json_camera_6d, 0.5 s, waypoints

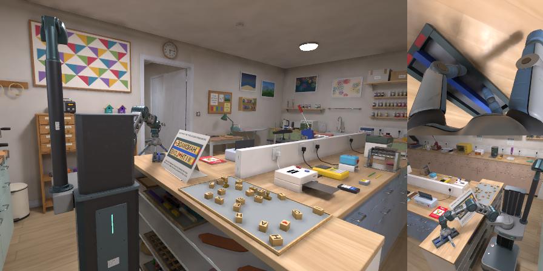R -403 170 1680, -3 99 13, -24 -13 96, 56, tips 0 -38 157, 124 0 138, 0 37 157, -124 0 138. Base. Camera 417, 3 -99 -13
{"arm": {"position": [-0.403, 0.170, 1.680], "rotation": [-0.970, 0.004, -0.242, -0.240, -0.129, 0.962], "gripper": 0.056, "thumb": [0.000, -0.038, 0.157], "index": [0.124, 0.000, 0.138], "middle": [0.000, 0.037, 0.157], "ring": [-0.124, 0.000, 0.138]}, "base": [0.000, 0.000, 0.000]}

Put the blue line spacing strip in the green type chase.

{"arm": {"position": [-0.398, 0.171, 1.681], "rotation": [-0.970, 0.002, -0.244, -0.242, -0.130, 0.962], "gripper": 0.053, "thumb": [0.000, -0.037, 0.157], "index": [0.121, 0.000, 0.141], "middle": [0.000, 0.035, 0.156], "ring": [-0.121, 0.000, 0.141]}, "base": [0.000, 0.000, 0.000]}
